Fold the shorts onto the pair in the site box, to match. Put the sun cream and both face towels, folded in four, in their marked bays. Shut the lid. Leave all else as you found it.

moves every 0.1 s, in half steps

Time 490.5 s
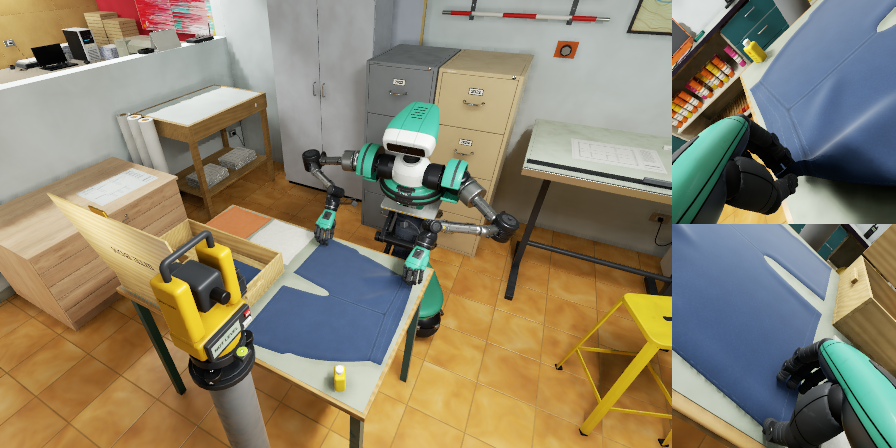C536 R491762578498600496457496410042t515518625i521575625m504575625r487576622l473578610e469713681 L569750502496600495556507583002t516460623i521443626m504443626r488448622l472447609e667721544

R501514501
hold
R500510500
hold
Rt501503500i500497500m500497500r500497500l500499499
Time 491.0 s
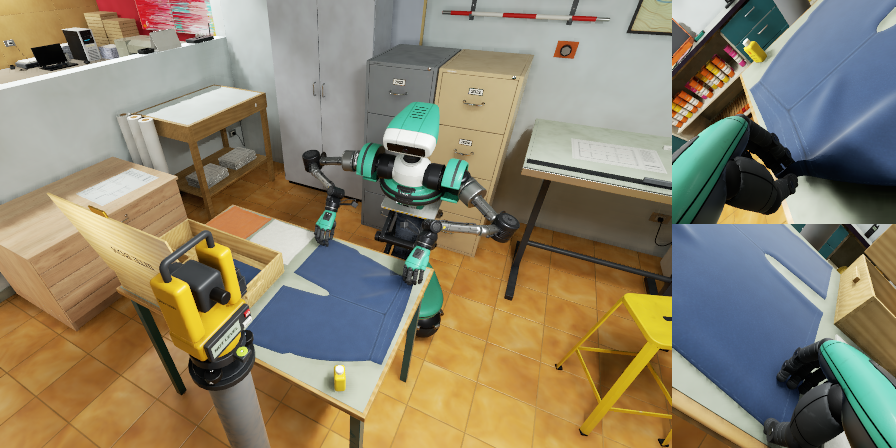C536 R491762578498600496457496410042t514518624i521576625m504575625r487576622l473578610e469713681 L570750502496600494556507583002t516460623i521443626m504443626r488448622l472447609e667721544

R499508501i499498500m500499500r500494500l500494499
R499506501t502511498i499495499m500497499
Rt502518497i499492499m500496499r500496500l500495500
Rt502519496i500491498m500495498r500498500
R500506500t501514497i500492499m500495499r500497500l500497500
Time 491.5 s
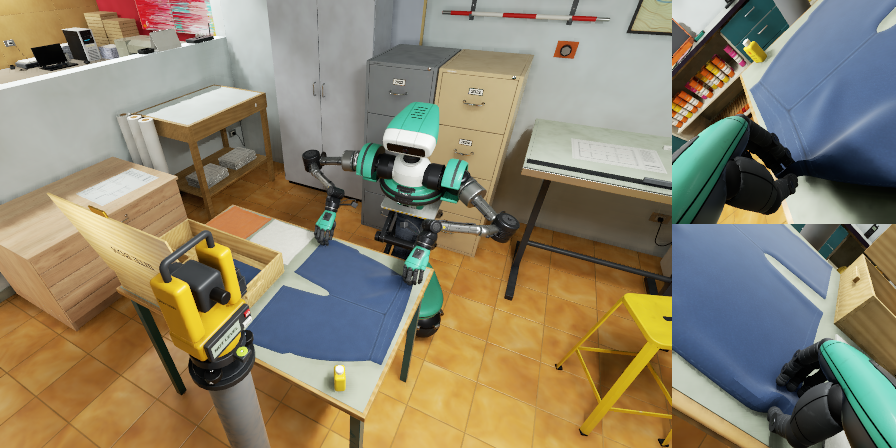C536 R491763578498600496457496410021t516533622i521569625m504570624r488569622l473571609e469713681 L569750502496600495556507583002t516460623i521443626m504443626r488448622l472447609e667721544

Rt501508498i500493499m500495500r500496500l500496500
R501506501t500505499i500494499m500496500r500496500l500496500
Ri500494499m500496500r500496500l500496500
R500508503t500503500i500494499m500497500r500496500l500496500
Rt500500501i500496500
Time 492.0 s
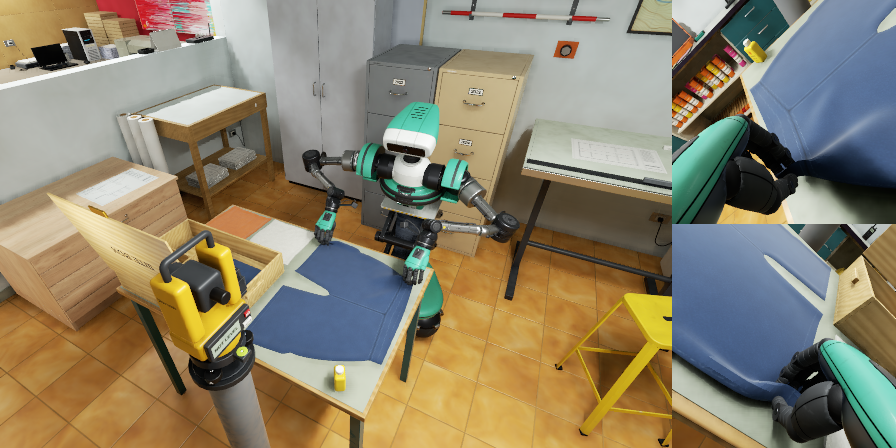C536 R491763577498600495457494410007t516541620i521563624m504564624r488563622l472565609e469713681 L569750502496600494556507583002t516460623i521443626m504443626r488448622l472447609e667721544

R502510504t499497502i500498500r500497500l500497500
Rt499499501i500497500m500498501
Rt500505499i500494499m500497500r500498500l500498500
Rt501507498i500493499m500496500r500498500
R502510504t501508497i500492498m500496499r500498500l500498500
Ri500492498m500496499r500498500l500498500
Rr500498500l500498500
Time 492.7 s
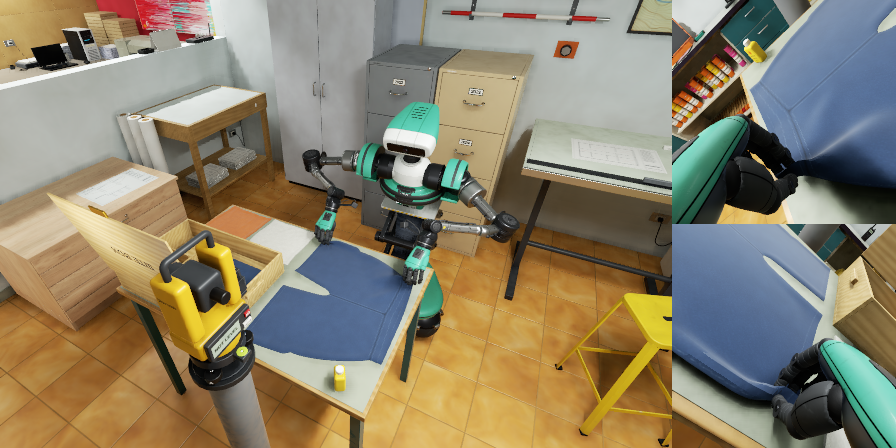C536 R491763577497600495457494410003t517543621i521561624m504560624r488558622l472560609e469713681 L569750502496600494556507583002t516460623i521443626m504443626r488448622l472447609e667721544

R502508504t500506498
Ri500492498
Rm500497500l500499500
R500510503t500507498r500499500
Ri499492498
R502510504i499492498m500496499r500498500l500499500
Rt500508497i500491498
Rl500499500
Rm500496499l500499500
R502510504t500509497i499491497r500499500
Rm500496499l500499500
Ri499490497r500499500
Rm500495499r500499500l500499500
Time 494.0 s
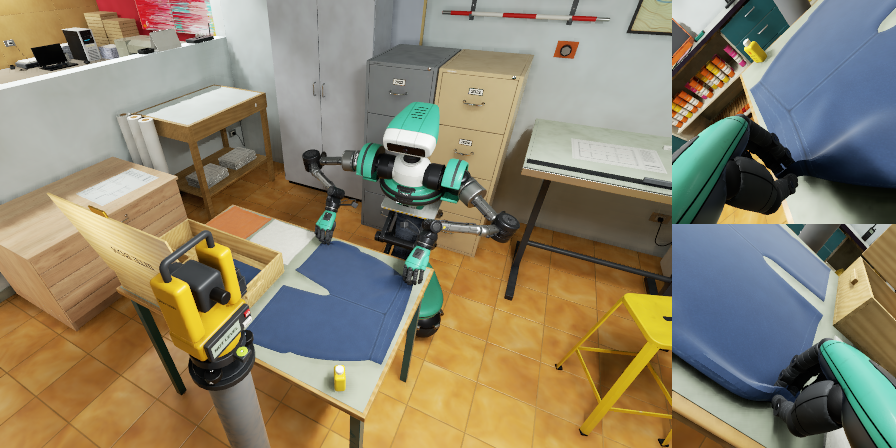C536 R491762577497600495457494410001t516543622i520561625m504559625r487555622l472557609e469713681 L570750502496600494556507583002t516460623i521443626m504443626r488448622l472447609e667721544

R499508504
R500494506t500510496r500498500l500499500
R502478507i500489497
R502460504t501510496l501499500
R500450503m500496498
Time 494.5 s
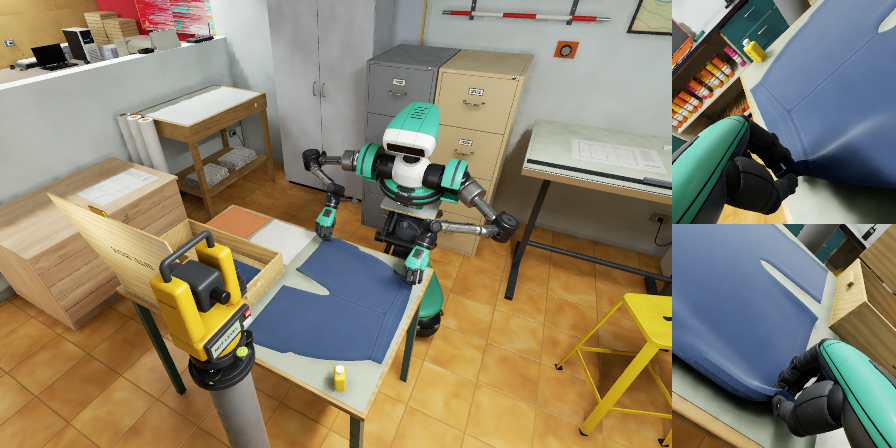C536 R491757578498600496457495410000t516543622i521559625m504557625r487554622l472556609e469712682 L569750502496600494556507583002t516460623i521443626m504443625r488448622l472447609e667721544

R500452503t501511496r500499500l500499500
R500462503m500496498
R501478501
Ri499489496m501496498l500499500
hold
hold
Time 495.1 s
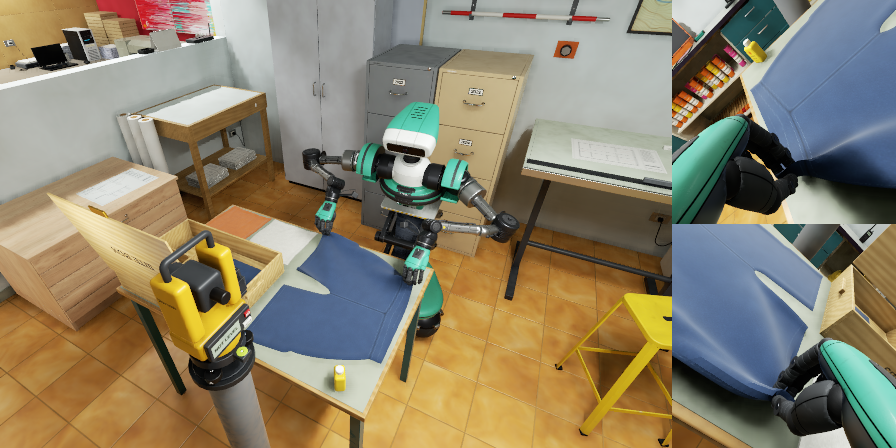C536 R491750578498600496457495410000t516543622i520559626m505557625r487553622l472554609e469711681 L569750502496600494556507583002t516460623i521443626m504443625r488448622l472447609e667721544

hold
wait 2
R500474503504500498500 L500484506
R502446504508500497500 L502468513
R506426505511500494500 L508462527
R508420510514500494500 L518468543501500499500
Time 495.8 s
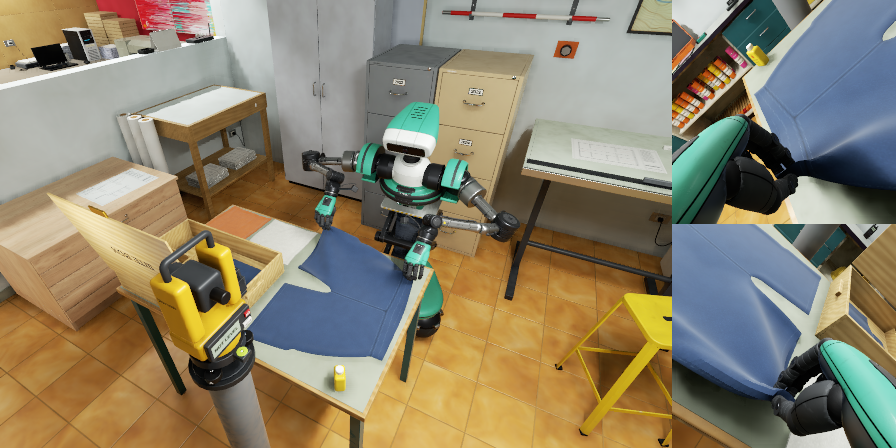C536 R492741579501600501457501410000t516543622i520559626m505557625r487553622l472554609e468712677 L570745505496600494556507583002t516460623i521443626m504443625r488448622l472447609e668720544

R515418522515500492500 L525472553
R521424536518500492500 L531478558e533480514
R528436547518500492500 L534482564
R532448557518500492500 L536482565
R534454561517500494500e497478494 L534484561501500499500
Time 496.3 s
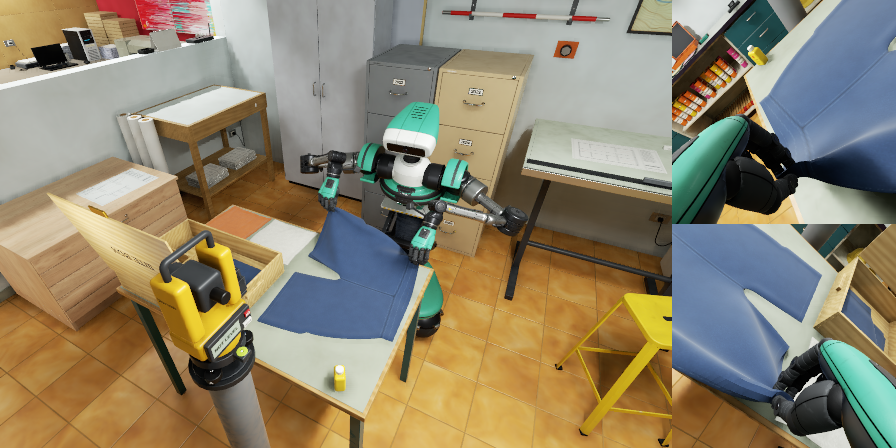C536 R498723590508599515457517411000t516543622i520559626m505557624r487553622l472554609e466711669 L578739520496600494556507583002t516460623i521443626m504443625r488449622l472447609e676715548

R534456561517500494500e499468501 L529486554
R528462553514500494500e500468506 L523488543
R523470540511500494500e500474503 L517490532
R512486522e500488500 L509496517
R503494506e500496497
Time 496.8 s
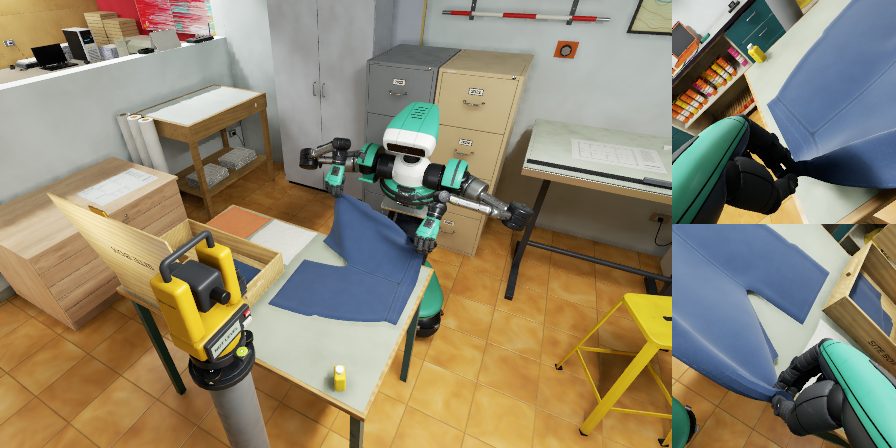C536 R505714602511596525459527413000t516543622i520559625m505557624r487553622l472554609e466705670 L583736530496600494556507583002t516460623i521443626m504443626r488449622l472447609e682713551

Re500498497
R500500500501500499500 Le500498500
hold
hold
hold
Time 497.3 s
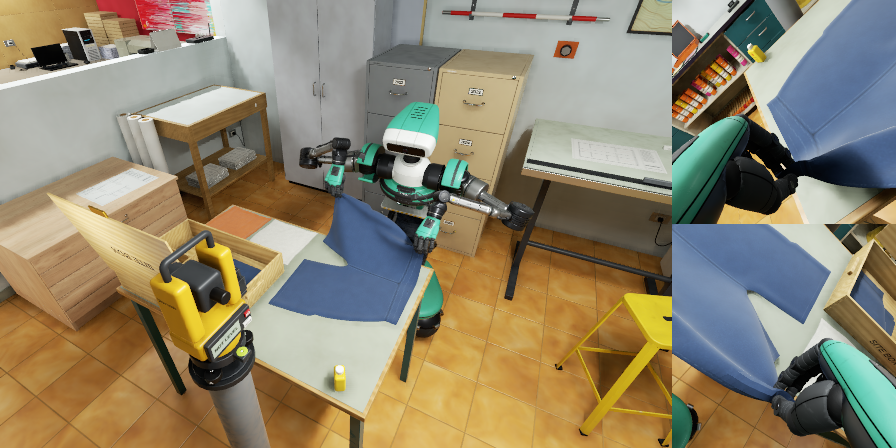C536 R505714602512596526459528413000t516543622i520559626m505557624r487553622l472554609e466704670 L583736530496600495556506583002t516460623i521443626m504443626r488449622l472447609e682712551

L500500500
R500498500
hold
hold
hold
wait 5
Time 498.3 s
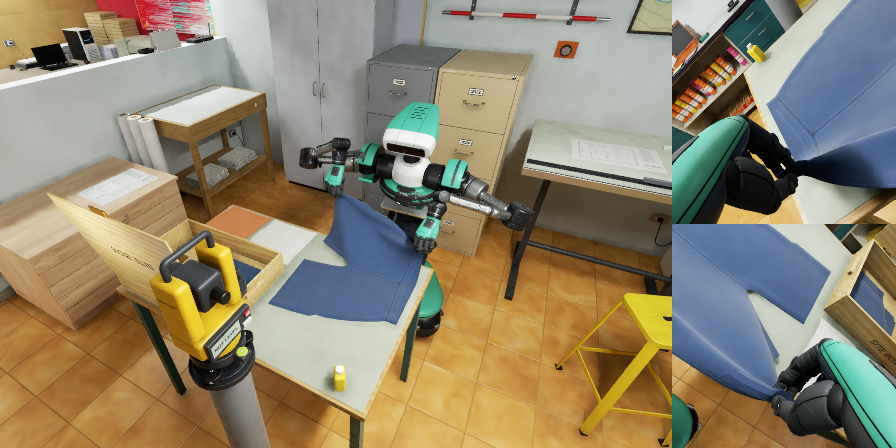C536 R505714602512596526459528413000t516543622i520559625m505557624r487553622l472554609e466704670 L583736530496600495556506583002t516460623i521443626m504443626r488449622l472447609e682713551

R489496479494502503500 L495494490500498500500
R475494456490502505500 L489488476
R463494434486500506500e497502473 L484486470500498500500
R455492421482500511500e497500470 L483484465500496500500
R452486413479502511500r500499500 L478482461
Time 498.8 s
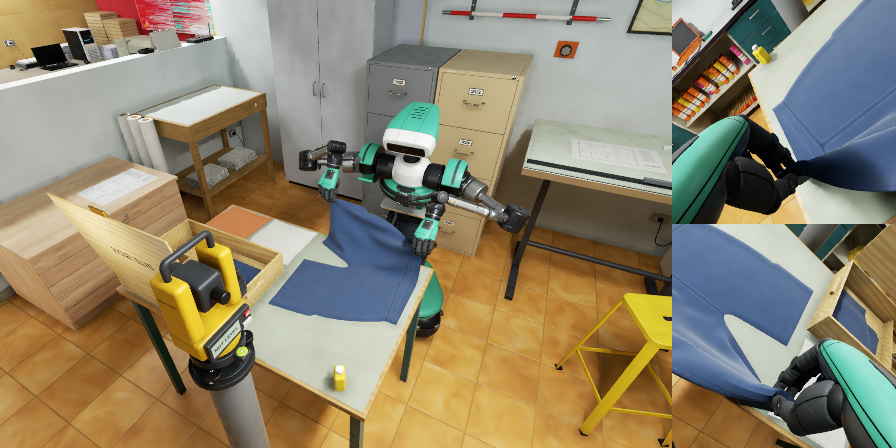C536 R496712586507599515457516411000t516543622i520559625m505556624r487553622l472554609e465705664 L580733523496600495554506584002t516460623i521443626m504443626r488449622l472447609e677713548

R452484410478502512500 L475482456499498499500
R451480409478500512500 L472484453
R451478409476500511500 L474486452
R452476410476500511500 L474486449499498501500
R453476412478500512500 L474488449
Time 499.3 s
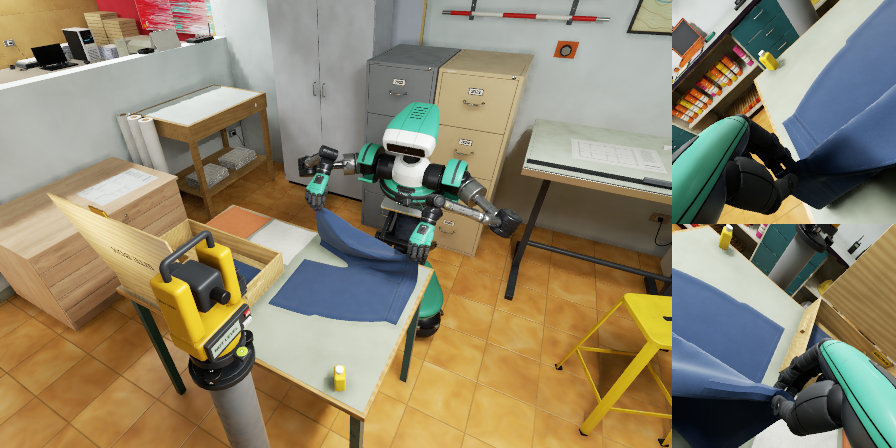C536 R483707561498600496456495410000t516543622i520559626m505556624r487552622l472554609e466707652 L573729510497600495553506585002t516460623i522443626m504443625r488449622l472447609e667714543

R455482410479500514500e507498457 L472496447e468496487
R455492407482500516500e509506451 L472502447
R453502406487500518500 L474506449
R452516405491500519500 L472510450
R450524406491500519500 L474514449
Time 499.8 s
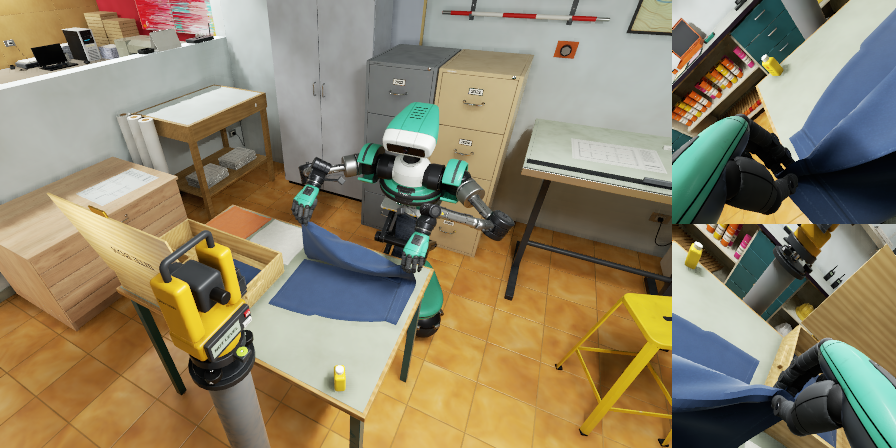C536 R470708536484598485458480411000t516543622i520559625m505556624r487552622l472554609e469708638 L565731496497600495553506585002t516460623i522443626m504443625r488449622l472447609e658715539

R453532412492498517500 L475520450
R455544419491498516500 L477526454
R457556423488498516500 L478530456
R458568427485498513500 L477534457
R460574431484498512500e512530484 L480538460
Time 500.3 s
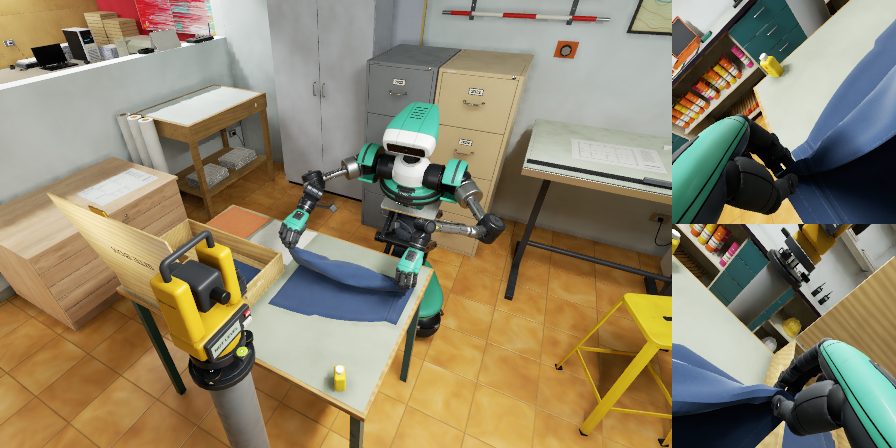C536 R458722515473593477463467413000t516543622i520559625m505556624r487552622l472554609e473714628 L559739484497600495553506585002t516460623i522443626m504443625r488449622l472447609e650717538

R460578437482498511500e512532487 L481542464
R463578442482498508500e516534485 L484542470
R474580452485498508500 L486542474
R481578461488498508500 L486540477
R486578468490498505500 L489542482
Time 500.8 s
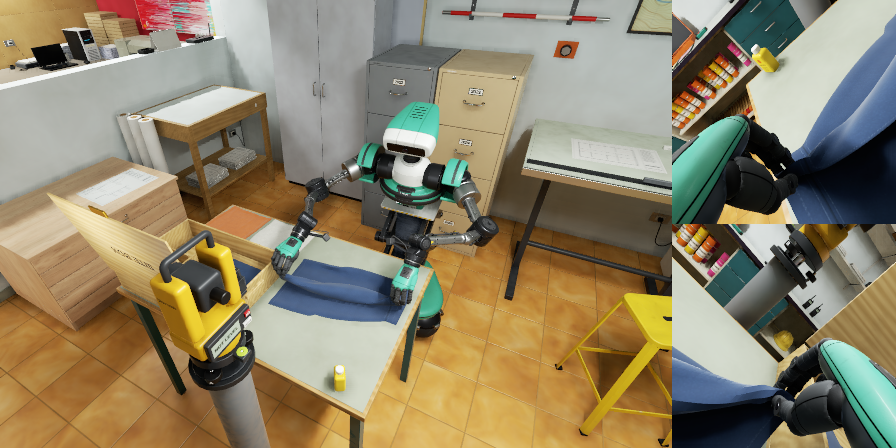C536 R451741502467588466467456417000t516543622i520559625m505556624r487552622l472554609e478722623 L555749477497600495553506585002t516460623i522443626m504443625r488449622l472447609e644720538

R488576475492498503500 L491538486
R489568482494500503500 L495534487
R492560488494500503500 L495528490
R497550492 L495522493e496502499
R497540494496500502500 L497520494
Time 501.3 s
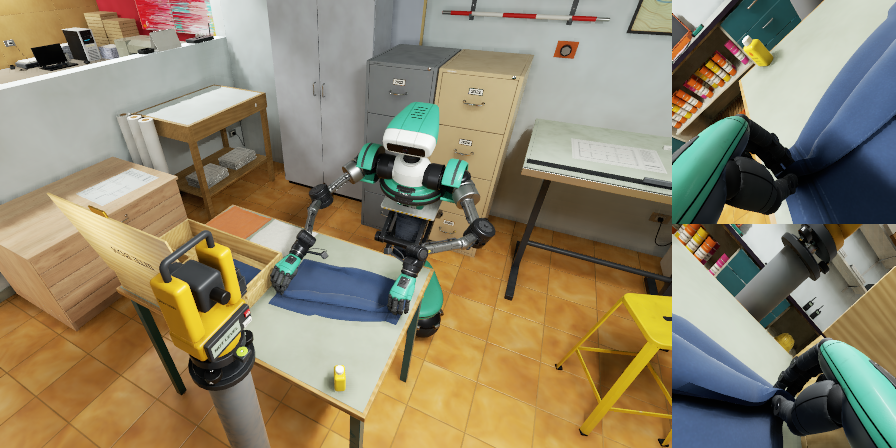C536 R449759497466586461469451419000t516543622i520559625m505556624r487552622l472554609e482729620 L553759473497600494553506585002t516460623i522443626m504443625r488449622l472447609e642723538

R497522492t500505498i500494498m499500500r500504500l500504501 L497510494t500493497i499506497m500501498r500497500l500496500
R495502490t500497501i500498499m499502501r500506500l500506501 L495500493t499500500i499502499m500499499r500494500l500494500
R494494489t499485502i501507500m500509501r500510500l500510500 L494494489t499511502i500492500m500492500r500489500l500488500
R492494488t499490502i501502500m500504500r500506500l500506500 L492494488t499508502i500497500m500496501r500492500l500493500
R492494485t500487501i501507500m500507500r500509500l501507500 L492496485t499513501i500491500m500492501r500490500l501492500
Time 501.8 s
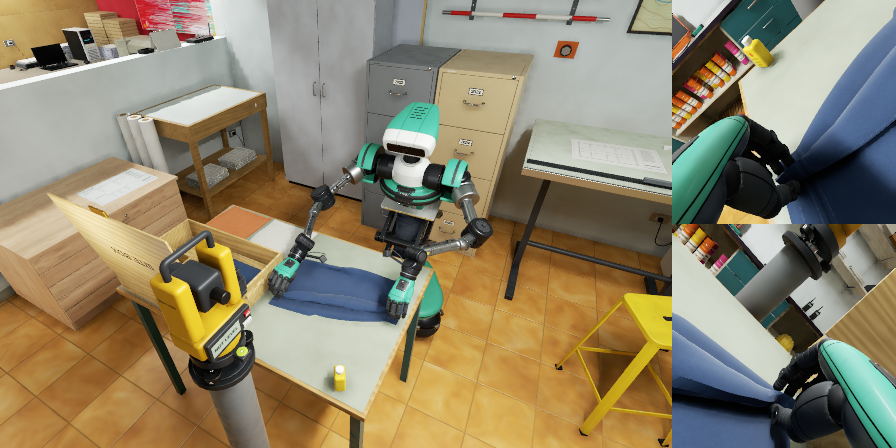C536 R447760493466585460469450419015t515533624i521562625m504562625r487561622l472563609e484729617 L551759471497600494553506585015t515468624i521438625m504437625r488438622l472436609e639723538

R492494485t500486501i500509500m500509500r500510500l500510500 L494496486t499513500i500489500m500490500r500489500l500490500
R495496490t500480500i500515500m500515500r500512500l500512500 L495496493t500515500i500485500m500485500r500489500l501486500
Rt500479499i500514500m500514500r500511500l500513500 Lt500512500i500488500m500487500r500488500l500485500
R499502501t500481499r500510500l500510500 L500498500500500500500r500491500l500491500
Rt501483499 Li500497500r500494500
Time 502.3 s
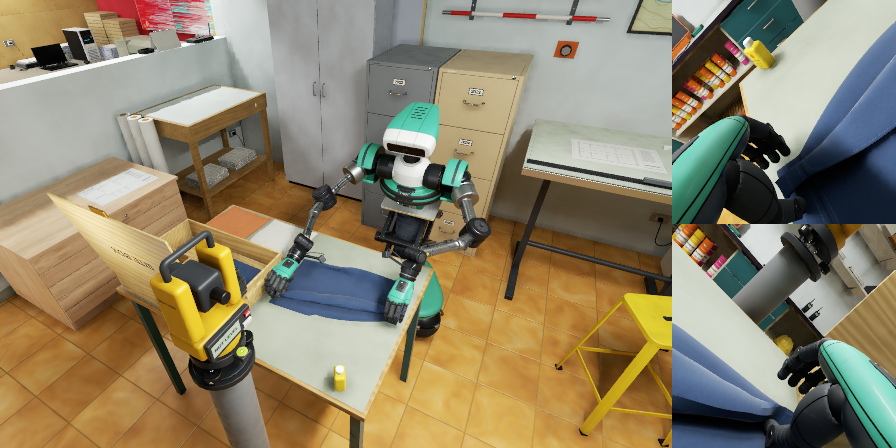C536 R446758492466585460469450419049t514516623i521579625m504579625r487578622l472580610e486728614 L551758469497600495553506585049t515485624i521421625m504421626r488422622l472419609e637722538

Rt501485500 Ll500499500
hold
R499506501 L498498496
R501492501t502489501e496490502 L492488482
R503476503t502490501 L487474472
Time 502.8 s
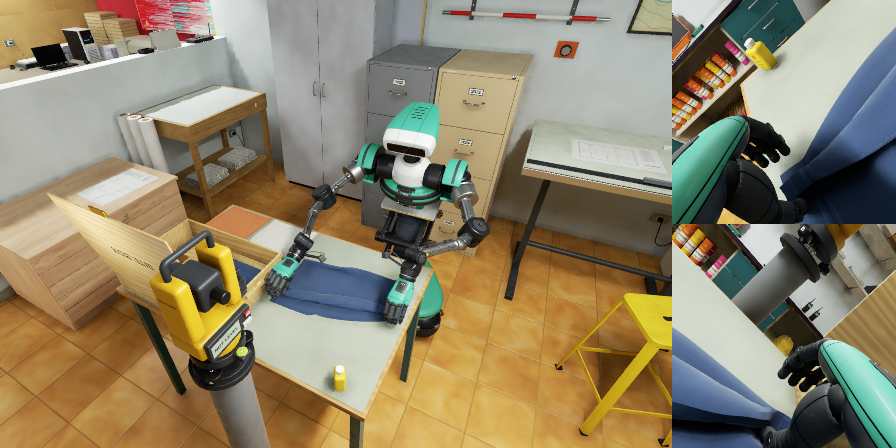C536 R447757492466585461469450419058t515507624i522580625m504580625r487579622l472582610e486727614 L550757467497600495553506585050t515486624i521421625m504420626r488421622l472418609e635722538

R506456503t502493501 L493456478
R509444502t500498500i499499500r500498500l500499500 L505444494
R513436506t499510501i499496500m500498500r500495500l500495500 L518432516
R518438513501502499500t499507500i500501500m500501500r500502500l500502500 L526430537t500501500i500499500m500499500r500498500l500499500
R530448527501504496500t499507500 L527434560499496501500
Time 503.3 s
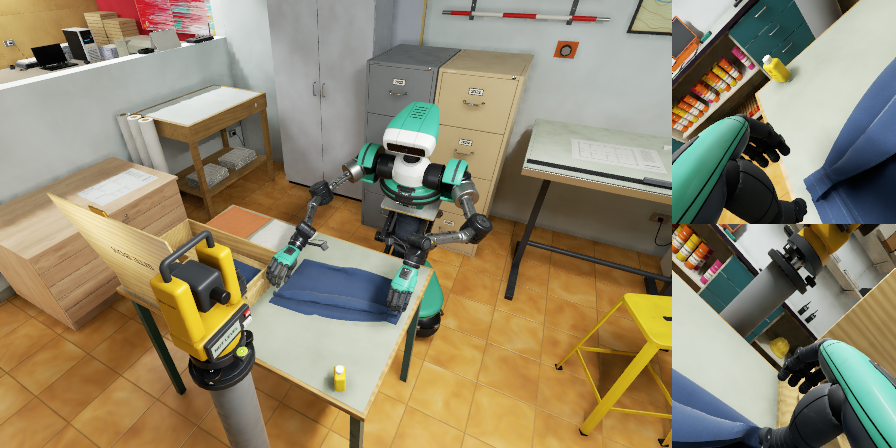C536 R450742494466586461468450419054t515510625i521578625m504579625r487578622l472581610e483723616 L553741470496600494552507585051t515486624i521420625m504420626r488420622l472418609e637716537

R543460539500506494500i500505500m500503500r500506500l500506500 L523442578497492500500t500502500i500497500m500498500r500497500l500498500e552486499
R546474550501510493500 L520454591497488500500t500502500l500498500
R546484553501510493500t500499500i500503500m500503500r500504500l500503500e478504536 L517464597497486500500t500502500m500498500l500498500
R549490553502510491500i500502500e480502536 L515470603496484502500t500503500i500498500m500497500r500498500l500497500
R552496556501512490500t500498500i500502500m500503500l500502500e483506533 L513472604496484502500i500498500
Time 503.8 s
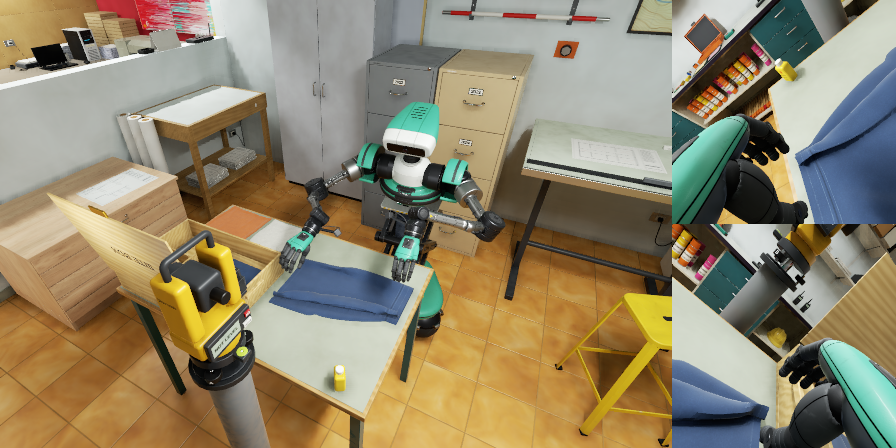C536 R462737507468588464458453422058t515510624i521583625m504583625r487585622l472587610e476724626 L557730494496599489542512590057t515489624i521417625m504417626r488417622l472414609e649714537

R554498557501512490500t500497500i500503500m500503500r500502500l500502500 L510474604497484500500t500503500i500497500m500497500r500497500l500497500
R552496556502512491500 L509474603497486500500
R551496554504510490500t500497500i500503500m500503500r500503500l501502499 L508472604497486500500t500503500i500497500m500497500r500497500l501498500
R549496553504510490500 L509470603497484503500e480478495
R546498550502510491500t500497500i500502500m500502500r500503500l500502499 L509470600497486503500t500503500i500497500m500497500r500497500l500498499e483456495
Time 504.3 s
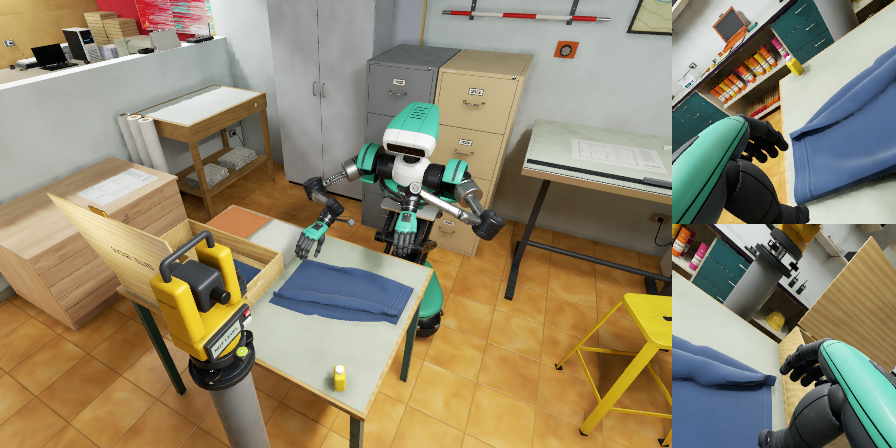C536 R476736522472590468447457427065t515507624i521587625m504587625r487588622l473587610e474726633 L560722521495599484528517594064t515493624i521413625m504413626r488413622l473411609e648712537

R540496545501508493500i500502500m500502500l499504499 L511472592497488500500e484438496
R533496538503508494500t500498500i500502500r500502500 L510478575499488499500t500503500i500498500m500498500r500498500l500498499e486440498
R525498529503506494500 L508486553499492499500t500502500e487454499
R515500516l500502499 L504494528500496500500i500499500r500499500e492474500
L502500510l499496499
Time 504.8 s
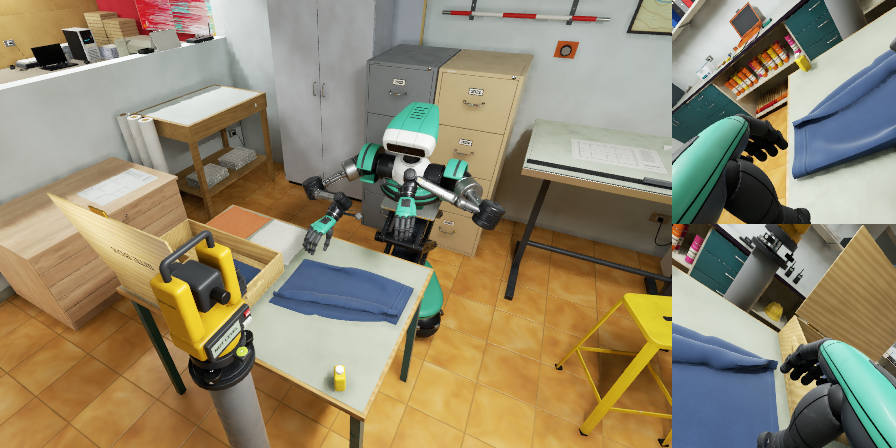C536 R483736530474592470441460429069t515505624i521589625m504589625r487590622l473590609e473727635 L562718535496598481521519596069t515496624i521411625m504411626r488411622l474412610e645700536

hold
R501498499500500500500
hold
hold
B500498503
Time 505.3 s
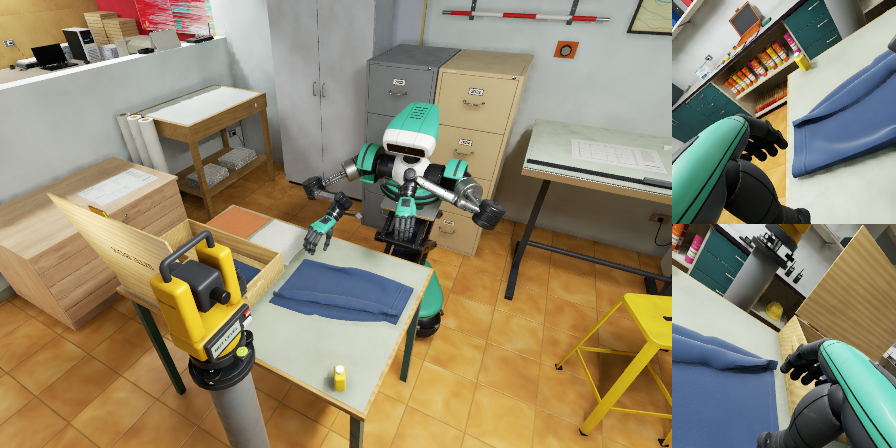C536 R483735529474592470441460429069t515504624i521589625m504589625r487590622l473588609e473727635 L562718535496598482521519596069t515496624i521411625m504411626r488411622l472409608e645700536

B502490513
B505480528
B508470542
B510461554
B512454564
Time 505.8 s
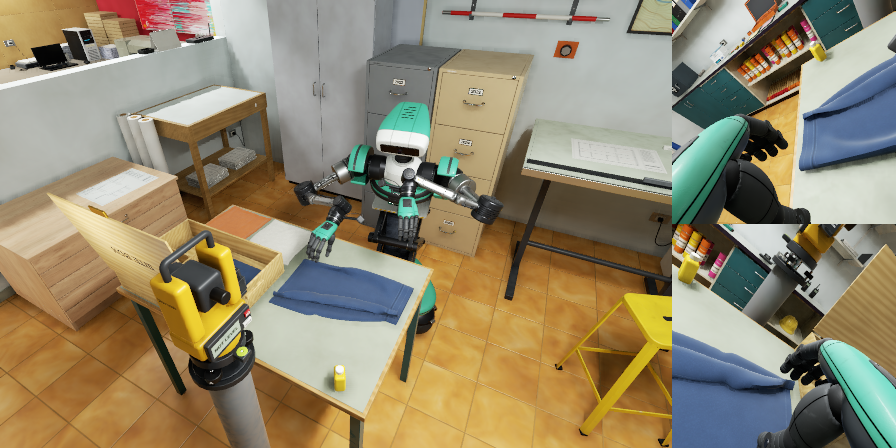C536 R487735517479592466452460422069t515504624i521589625m504589625r487590622l473588609e464727623 L564719534498598481508519598069t515496624i521411625m504411626r488410622l472409608e646700545

B514450571
B515448574
B515448574
B514450571
B512454564
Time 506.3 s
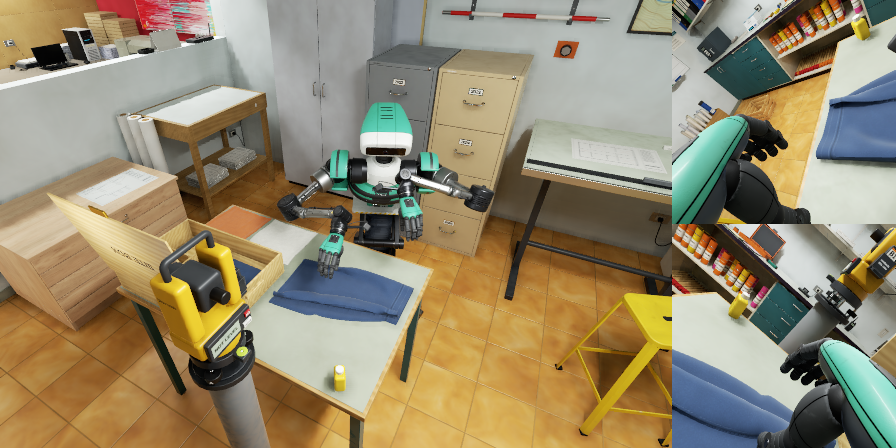C536 R498736497489592462474460412069t515504624i521589625m504589625r487590622l473588609e449727593 L569719534504598482482519597069t515496624i521411625m504411626r488410622l472409608e645700566

B510461555
B508469543
B505479529
B502490514
hold
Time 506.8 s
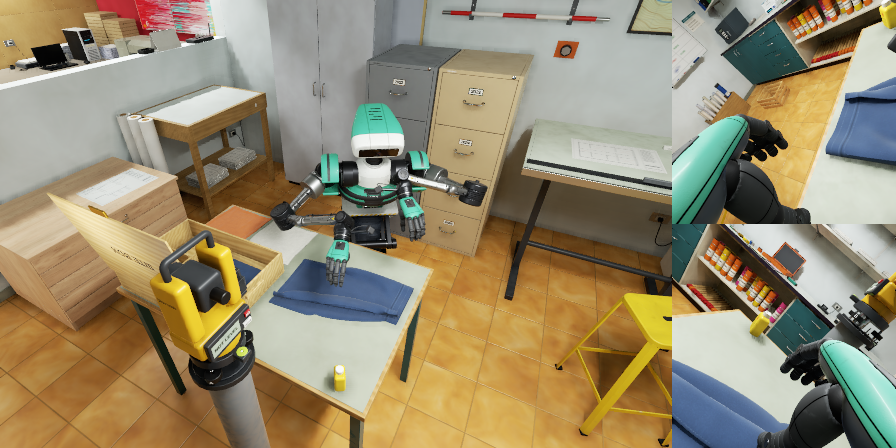C536 R505736489493592461484460409069t515504624i521589625m504589625r487590622l473588609e444727576 L570719533506598482471519594069t515496624i521411625m504411626r488410622l472409608e643700576

hold
hold
hold
R511520502
R527540506499498499500
